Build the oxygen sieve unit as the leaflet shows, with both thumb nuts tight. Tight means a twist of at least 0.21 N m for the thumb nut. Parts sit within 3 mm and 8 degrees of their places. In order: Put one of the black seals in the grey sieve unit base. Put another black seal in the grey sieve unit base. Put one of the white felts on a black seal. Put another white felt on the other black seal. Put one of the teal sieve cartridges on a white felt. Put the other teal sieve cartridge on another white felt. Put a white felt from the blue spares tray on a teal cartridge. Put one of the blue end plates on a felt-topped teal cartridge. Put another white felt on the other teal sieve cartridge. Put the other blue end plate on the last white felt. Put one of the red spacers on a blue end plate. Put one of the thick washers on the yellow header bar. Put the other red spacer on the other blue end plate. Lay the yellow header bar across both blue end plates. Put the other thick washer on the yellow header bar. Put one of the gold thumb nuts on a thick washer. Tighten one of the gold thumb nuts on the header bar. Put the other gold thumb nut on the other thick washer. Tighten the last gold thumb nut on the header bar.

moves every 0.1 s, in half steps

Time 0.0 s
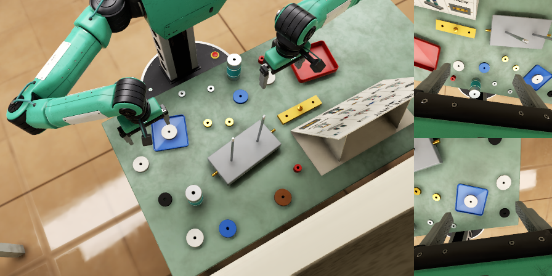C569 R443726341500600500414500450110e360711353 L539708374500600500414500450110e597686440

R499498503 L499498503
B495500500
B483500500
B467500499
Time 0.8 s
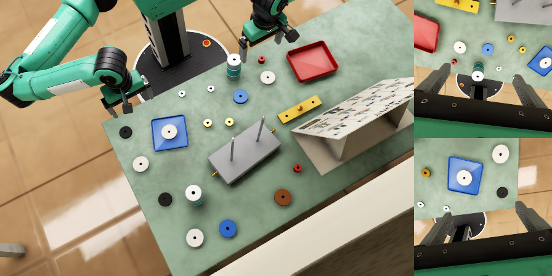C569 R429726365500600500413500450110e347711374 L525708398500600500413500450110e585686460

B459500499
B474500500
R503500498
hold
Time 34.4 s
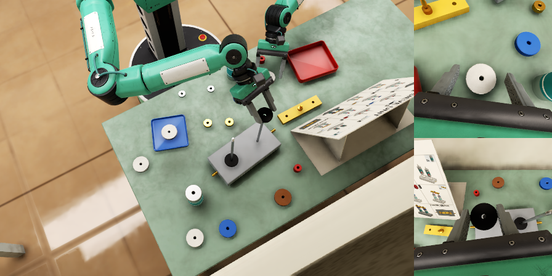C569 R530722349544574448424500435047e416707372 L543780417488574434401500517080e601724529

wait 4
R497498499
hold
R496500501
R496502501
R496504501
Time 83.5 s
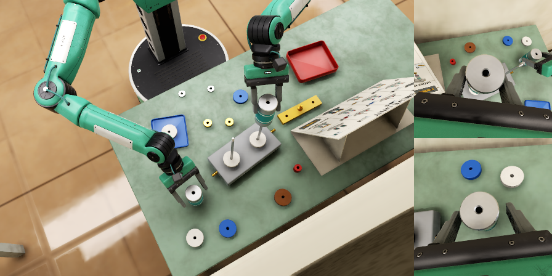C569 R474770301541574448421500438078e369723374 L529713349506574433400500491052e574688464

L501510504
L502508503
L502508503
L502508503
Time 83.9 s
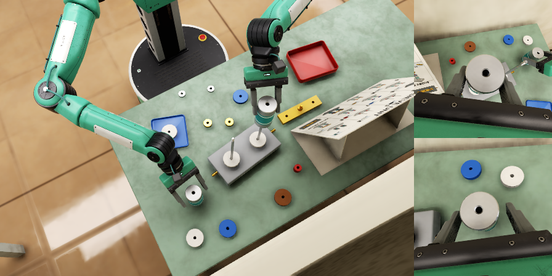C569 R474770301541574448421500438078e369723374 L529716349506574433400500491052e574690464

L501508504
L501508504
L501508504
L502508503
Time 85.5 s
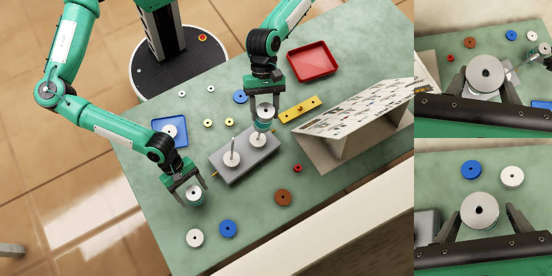C569 R474770301541574448421500438078e369723374 L529726349506574433400500491052e575694464

L502510503
L502510503
L502510503
L502508503
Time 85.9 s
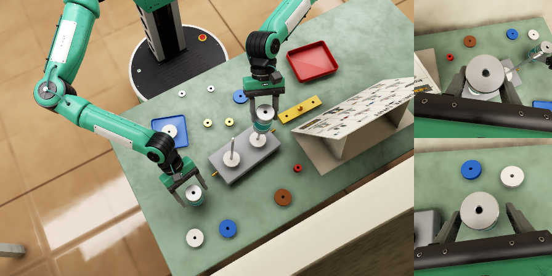C569 R474770301541574448421500438078e369723374 L529728349506574433400500491052e575696464

L502508503
L502508503
L502508503
L502508503
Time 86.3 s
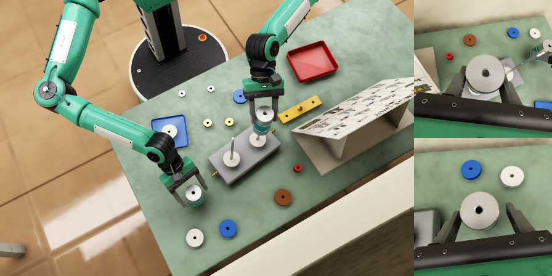C569 R474770301541574448421500438078e369723374 L529731349506574433400500491052e576697464

L502508503
L502508503
L502508503
L502508503
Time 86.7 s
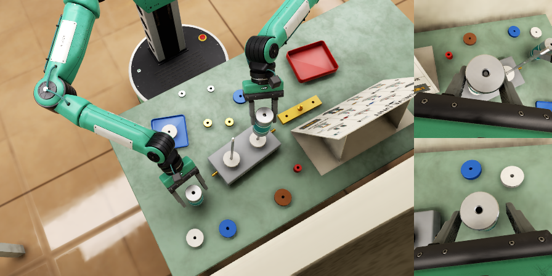C569 R474770301541574448421500438078e369723374 L529733349506574433400500491052e576698464

L502508503
L502508503
L502508503
L502508503
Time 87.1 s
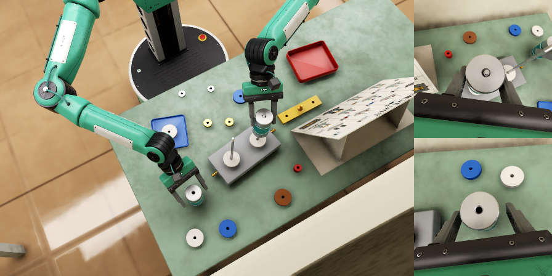C569 R474770301541574448421500438078e369723374 L529736349506574433400500491052e576699464

L502508503
L502508503
L502508503
L502508503
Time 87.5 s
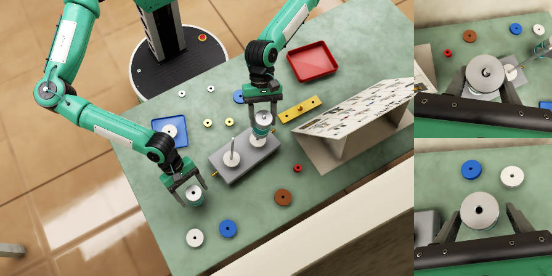C569 R474770301541574448421500438078e369723374 L529738349506574433400500491052e576701464

L502510503
L502510503
L502510503
L502508503
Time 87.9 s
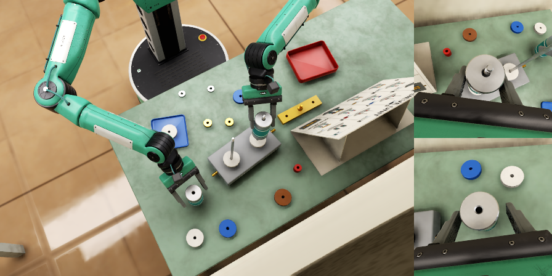C569 R474770301541574448421500438078e369723374 L529741349506574433400500491052e576702464

L502508503
L502508503
L502508503
L502506503
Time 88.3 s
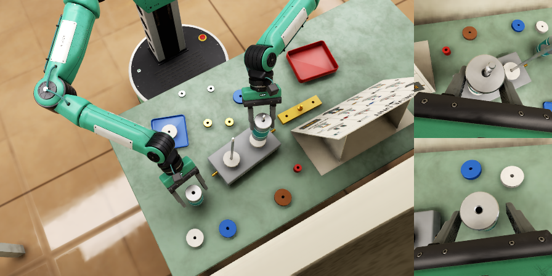C569 R474770301541574448421500438078e369723374 L529743349506574433400500491052e576703464

L502508503
L502508503
L502510503
L502508503
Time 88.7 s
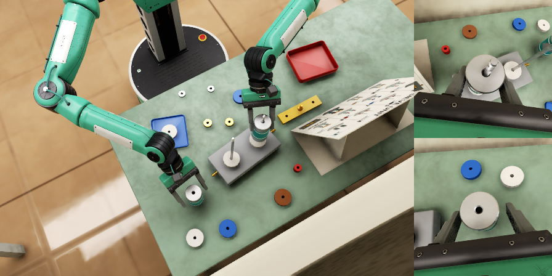C569 R474770301541574448421500438078e369723374 L529746349506574433400500491052e576704464

L502508503
L502508503
L502508503
L502508503
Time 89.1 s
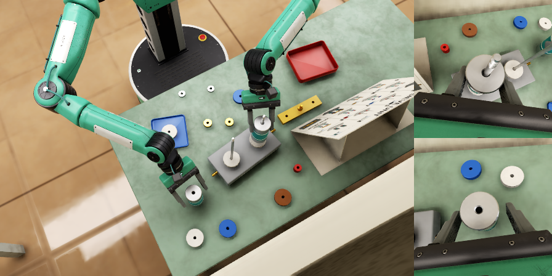C569 R474770301541574448421500438078e369723374 L529748349506574433400500491052e576706464

L502508503
L502510503
L502510503
L502510503
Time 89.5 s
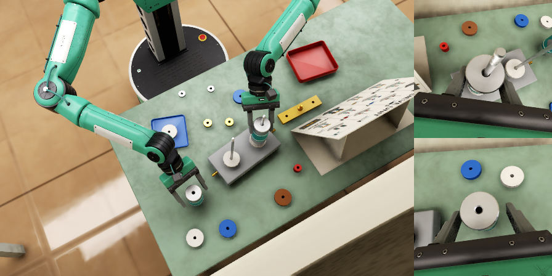C569 R474770301541574448421500438078e369723374 L529751349506574433400500491052e576707464

L502508503
L502508503
L502508503
L502508503
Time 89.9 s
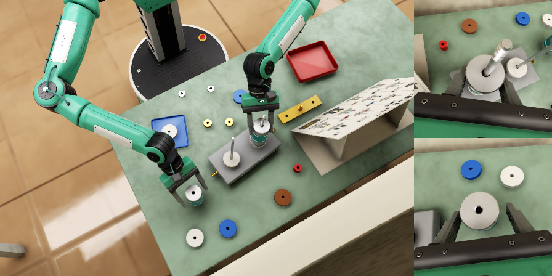C569 R474770301541574448421500438078e369723374 L529753349506574433400500491052e576708464

L502508503
L502508503
L502506503
hold
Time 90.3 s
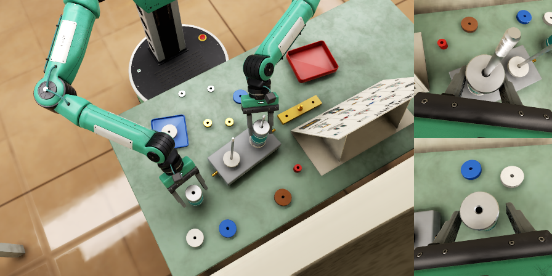C569 R474770301541574448421500438078e369723374 L529755349506574433400500491052e576710464

hold
L501496502
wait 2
R501498502500500500460 L501498502499498498526
R501498502500500500460
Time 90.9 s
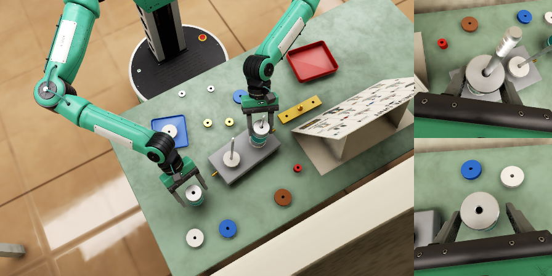C569 R474769301541574448421500438078e369723374 L529755349506574433400500491054e576710464

R501498504498500501460 L499498503500500500500
R499498503498500501460
R499496503500500500490
R499496503500500500490
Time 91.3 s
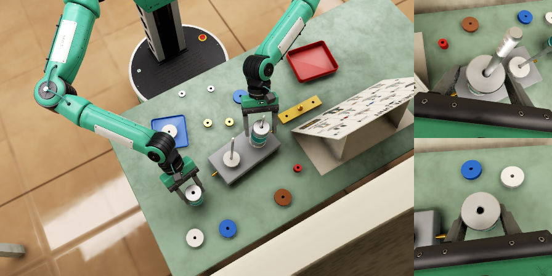C569 R474770301541574447421500438052e369723374 L529755349507574433400501491078e576709464

R499496503500500500490
hold
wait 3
R499488503 L498492508
R499476503 L498484516
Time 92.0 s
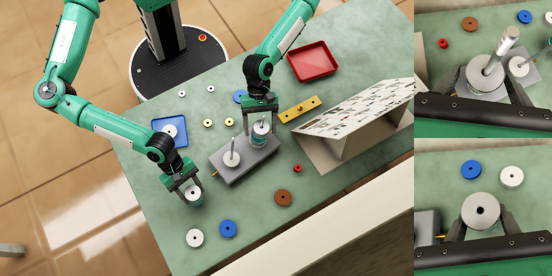C569 R474769301541575448421500438052e369723374 L528755349507574434400501491078e576709464

R499458503 L498470526
R501444504 L497462536
R501430504 L494456548
R499418503 L492458556500504500500
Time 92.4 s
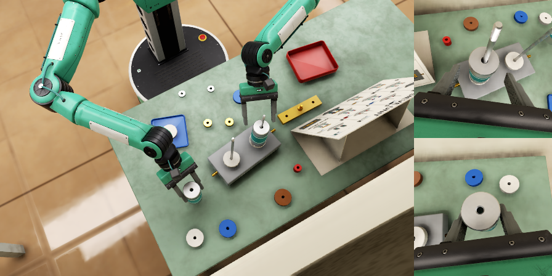C569 R474757301541574447421500438052e369719374 L527747357506574433400501491078e579706468

R500416500 L493470561500506500500
R502416499 L494488562500510500500
R502418503 L490512564500512500500
R504418509 L490528567500516500500
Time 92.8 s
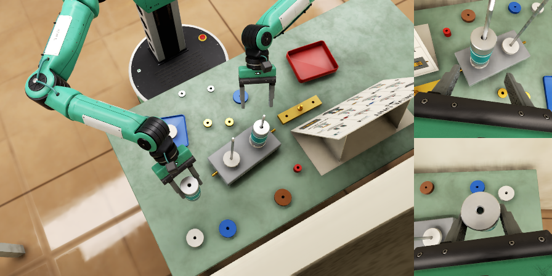C569 R474742300541575448422500438052e369712373 L526745368502574433400501497078e585704476

R507418514 L485536568501518502500
R511420517499498498500 L485538568501518502500
R518424524 L487538569500516500500
R521426531 L488540568500516500500
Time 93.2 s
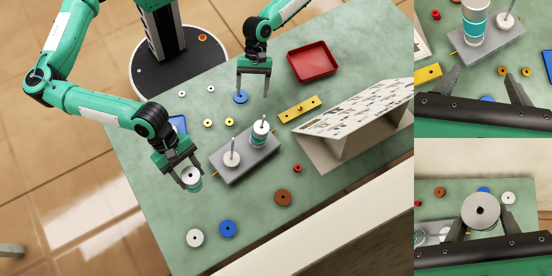C569 R476726304542574448422500437052e371706372 L523754383494574433400501510078e591709486

R525428536498498501500 L487544562500516500500
R527432540 L485550556500514500500
R530434540500498500500 L483556546500512500500
R530432540 L485562534500510500500
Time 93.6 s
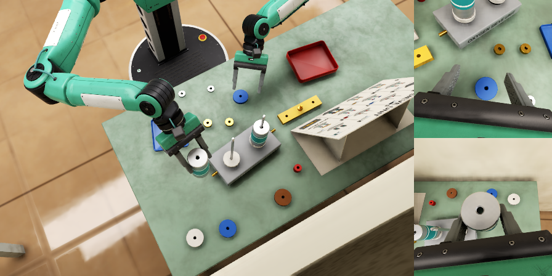C569 R482712311542574448423499436052e375699371 L520764394487574434402501520078e594715494

R534436542500498500500 L484562523500508500500
R537444545 L486554515
R542454544499498498500 L487542509500504500500
R546464543 L489534505
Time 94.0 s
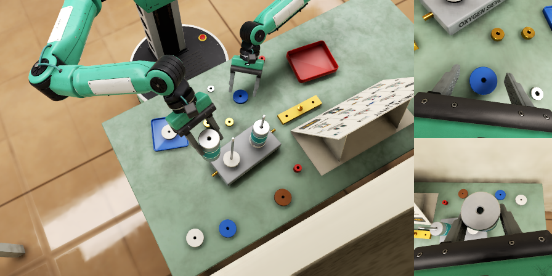C569 R490701320543574449423500436052e382693371 L517776397484574435403501524078e594722495

R551476547 L491524504
R554488551 L495514503
R551496547
R543498539
